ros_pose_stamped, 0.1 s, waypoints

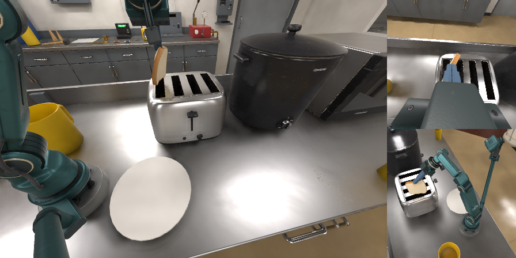R 380 -19 1218, 53 49 -69, 68 -74 0, 0. Camera 68 -354 1310, 59 40 -70, 56 -83 0
pose: {position: {x: 0.3799, y: -0.0188, z: 1.2183}, orientation: {x: -0.857, y: -0.335, z: -0.364, w: 0.141}}
gripper: {position: 0.0000}

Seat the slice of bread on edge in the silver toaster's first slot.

pose: {position: {x: 0.3801, y: -0.0190, z: 1.2186}, orientation: {x: -0.857, y: -0.335, z: -0.364, w: 0.141}}
